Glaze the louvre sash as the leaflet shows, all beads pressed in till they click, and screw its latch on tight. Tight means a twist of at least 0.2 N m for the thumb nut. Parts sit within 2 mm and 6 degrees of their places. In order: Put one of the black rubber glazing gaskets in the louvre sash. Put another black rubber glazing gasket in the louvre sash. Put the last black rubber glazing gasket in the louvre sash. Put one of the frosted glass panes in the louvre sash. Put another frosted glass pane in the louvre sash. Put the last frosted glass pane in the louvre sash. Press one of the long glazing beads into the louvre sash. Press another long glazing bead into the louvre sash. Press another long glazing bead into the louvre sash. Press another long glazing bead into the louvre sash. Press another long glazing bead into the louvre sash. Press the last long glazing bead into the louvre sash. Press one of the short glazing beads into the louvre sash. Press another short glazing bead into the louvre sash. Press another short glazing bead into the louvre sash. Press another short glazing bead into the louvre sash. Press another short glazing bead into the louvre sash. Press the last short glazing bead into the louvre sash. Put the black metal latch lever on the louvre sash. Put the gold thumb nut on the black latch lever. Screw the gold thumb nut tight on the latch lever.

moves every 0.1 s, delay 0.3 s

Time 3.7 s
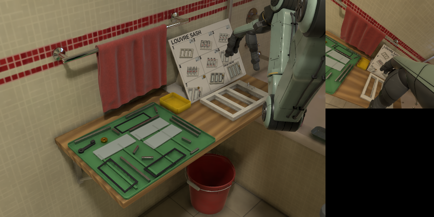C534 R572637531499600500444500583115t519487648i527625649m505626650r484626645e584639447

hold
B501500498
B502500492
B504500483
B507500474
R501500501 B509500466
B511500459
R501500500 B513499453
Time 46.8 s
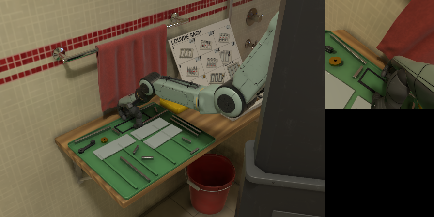C534 R467711535500600500432499574035t520519635i520593637m508552590r487548579e553634460

R500500500i501496497
R500499500t499500501i500497500m500500499
R500497500t499502501i500494499m500500496r500500497
R500496500t499503500r500500496
R500493500m500500496
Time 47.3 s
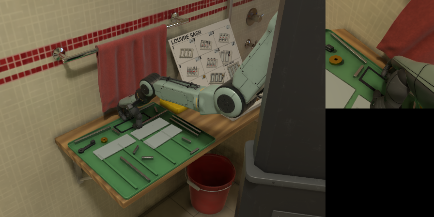C534 R467712535500600500432500574031t523523630i522592632m508552590r487548579e553634460

R500492500m500500496r500500497
R500495500m500500496r500500497
hold
Rm500500496r500501497
hold
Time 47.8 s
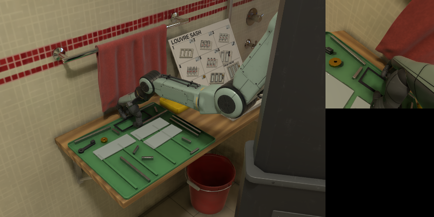C534 R467709535500600500432500574032t521521632i522590632m508553584r487548575e553634460

R500497500
R500486500m500501499r500501498
R504476501500501500500
R518475503500507500500
R531481505501512500500
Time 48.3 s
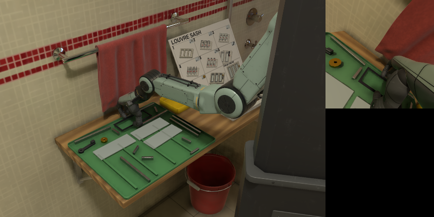C534 R467708535500600500432500574032t521521632i522590632m508553579r487549571e553634460

R538490506501515500500
R540497507501517499500
R541500508501518499500
R542500509501518499500
R543499509501518499500
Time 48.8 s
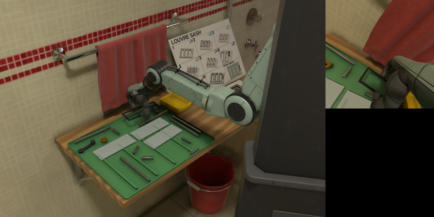C534 R478698537499600501445498583032t521521632i522590632m508554578r487550569e561638454

R543499509502518499500
R543499508501518498500
R542499508501518498500
R542499507501518498500
R542499507501518498500
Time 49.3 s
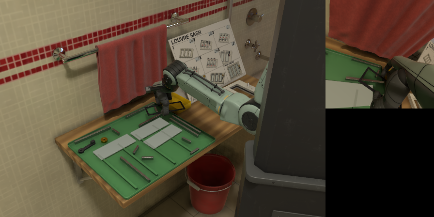C534 R501697541501600504475497597032t521521632i522590632m508554578r487550569e571641448

R540500509501517498500
R539500513501517498500
R537500515501518498500
R534500517501518498500
R532499519501518498500
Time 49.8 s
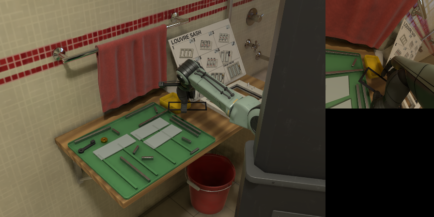C534 R524696545504600504508495600032t521521632i522590632m508554578r487550569e576642444

R531499521501518498500
R532499521501518498500
R532499521500518498500
R531499521500518498500
R530499521500517497500
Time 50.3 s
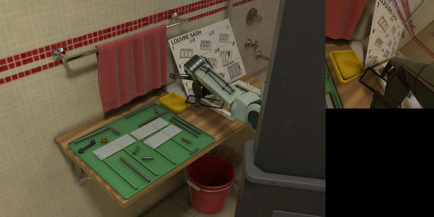C534 R543696554507600504540494591032t521521632i522590632m508554578r487550569e575641449

R528500520500516497500
R525502518501515498500
R518508513501511499500
R512512508500506499500
R506512503500503499500
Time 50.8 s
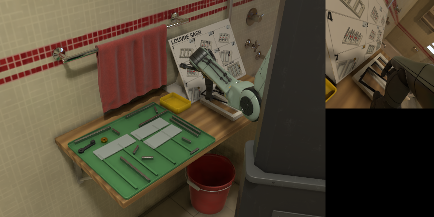C534 R560695565511599501567492573032t521521632i522590632m508554578r487550569e572638462

R501510500
hold
R500501500
hold
hold
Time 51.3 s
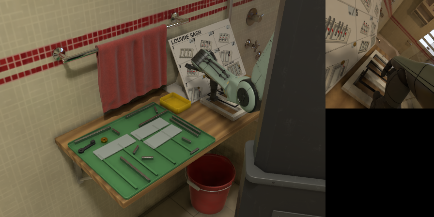C534 R566701569512599499576491565032t521521632i522590632m508554578r487550569e571636468

R499501502495500497500
R498502503491501494500
R497501504490501493500
R498502503490501493500
R499503502493501495500
R499504501496500497500
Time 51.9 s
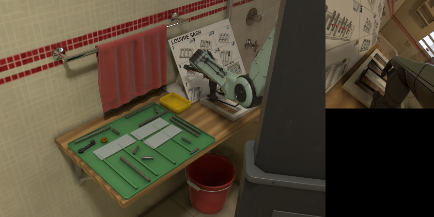C534 R565702569517598493576492565032t521521632i522590632m508554578r487550569e568633472

R498503500
R497502499499500500500
R498504499497501502500
R499505502495502504500
R499504503495502504500
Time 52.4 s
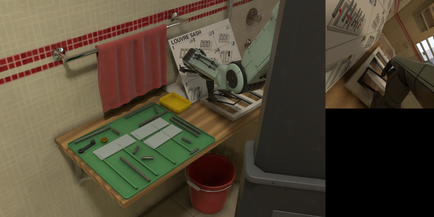C534 R565703570524595482575493565032t521521632i522590632m508554578r487550569e564628481

R499503503497501502500
R499502503499500501500
hold
hold
hold
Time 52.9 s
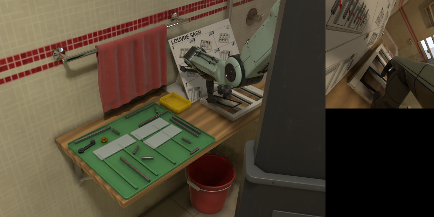C534 R564705570520595475577501563032t520521632i521590632m508554578r487550569e563624486

Rt501503499i500497499
Rt500501500i500499500
Rt500500501i500500501
Rt500499502i500501502
Rt499497504i499503504m500499502r500499502
Rt499498503i499503504m500499506r500499506
